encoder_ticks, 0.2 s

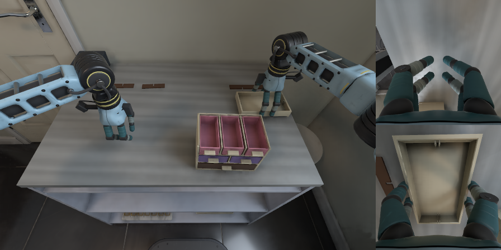R joints 82 33 -86 53 -95 85 20, 609 -285 35, 0 0 -100, -100 0 0, 106, tips 19 -62 132, 19 61 131, -19 61 132, -19 -62 132. L joints 77 53 -80 111 -98 92 55, 445 195 68, 0 0 -100, 100 -5 0, 16, tips 19 16 131, 19 -16 131, -19 -16 131, -19 16 131. Torso joints 620. Base. Head 0 53. Camera 129 0 522, 60 0 -80, 0 -100 0
2976,2423,1070,2649,966,3019,2273,106,19,-62,132,19,61,131,-19,61,132,-19,-62,132,2921,2649,1141,3314,935,3097,2674,16,19,16,131,19,-16,131,-19,-16,131,-19,16,131,620,0,0,2048,2047,2648

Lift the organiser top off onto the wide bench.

2976,2423,1071,2649,965,3017,2273,92,19,-48,135,19,36,135,-19,40,136,-19,-42,136,2921,2649,1141,3315,935,3097,2674,17,19,16,131,19,-16,131,-19,-16,132,-19,16,131,620,0,0,2048,2047,2648
